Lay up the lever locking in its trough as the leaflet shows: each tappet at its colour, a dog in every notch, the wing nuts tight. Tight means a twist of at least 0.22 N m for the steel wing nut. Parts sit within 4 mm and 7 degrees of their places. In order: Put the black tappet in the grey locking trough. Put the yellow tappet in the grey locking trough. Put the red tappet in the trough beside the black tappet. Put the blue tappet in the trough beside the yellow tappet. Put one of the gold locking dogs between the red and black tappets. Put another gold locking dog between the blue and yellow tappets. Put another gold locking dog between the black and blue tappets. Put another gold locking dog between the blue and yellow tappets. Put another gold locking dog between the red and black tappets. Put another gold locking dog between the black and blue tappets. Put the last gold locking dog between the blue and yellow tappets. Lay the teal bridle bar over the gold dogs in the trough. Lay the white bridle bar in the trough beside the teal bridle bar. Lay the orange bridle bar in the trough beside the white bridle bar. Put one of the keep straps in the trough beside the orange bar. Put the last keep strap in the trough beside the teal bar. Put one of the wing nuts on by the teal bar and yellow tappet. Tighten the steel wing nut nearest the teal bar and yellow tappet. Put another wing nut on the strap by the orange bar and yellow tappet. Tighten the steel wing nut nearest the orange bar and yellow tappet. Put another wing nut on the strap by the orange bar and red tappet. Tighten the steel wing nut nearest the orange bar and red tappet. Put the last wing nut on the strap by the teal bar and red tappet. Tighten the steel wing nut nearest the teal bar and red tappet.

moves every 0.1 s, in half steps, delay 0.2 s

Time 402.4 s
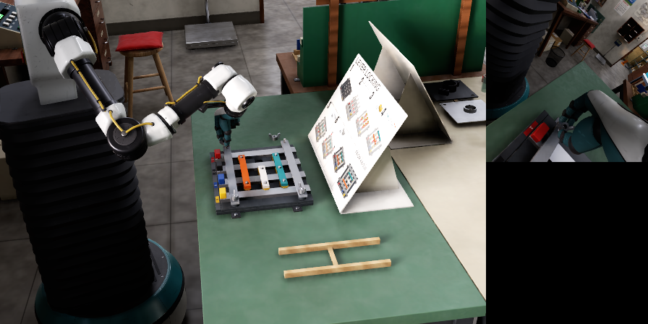C531 R476704625498600502464498593008t515535624i523558625m505559625r490543556l478542551e416673576

hold
R498490502
R498486502
R498482502
R498484502
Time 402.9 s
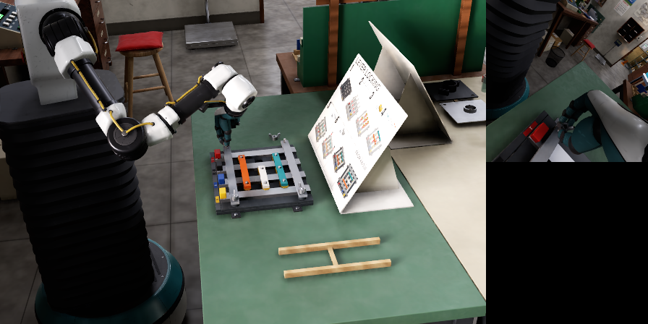C531 R476704625498600502464498593008t515535624i523558625m505559625r490543556l478542551e417673577

R498486502
R498490500
hold
Rt503517494i499490496
hold
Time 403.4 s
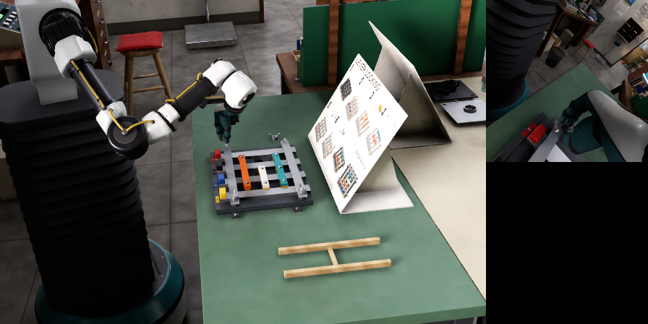C531 R476701625498600502464498593008t515535624i523558625m505559625r490543556l478542551e417671575

hold
R500500502502500502500
R502504502501498506500
R502508502500498510500
R502508502500498508500
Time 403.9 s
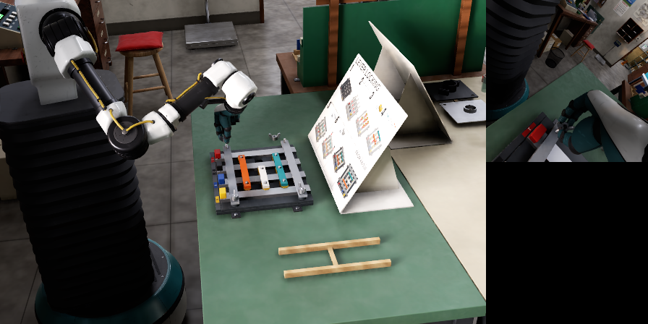C531 R476701625497600502464497593008t515535624i524557625m505559625r490543556l478542551e417671576

R500506500
R498504500500500502500
R498502502
hold
R497498505
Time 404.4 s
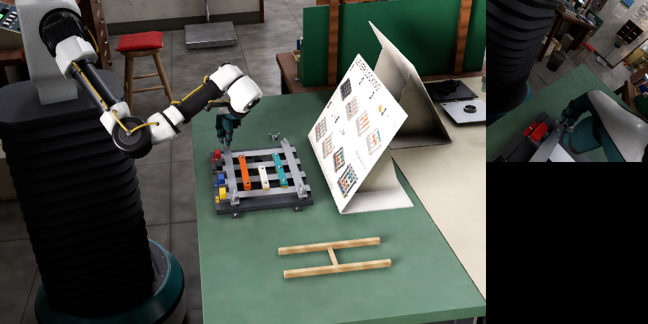C531 R476704625491600502463495593008t515535624i524557625m505559625r490543556l478542551e419674580

R495498503
R494498501
R496498497
R498500498
R500502500
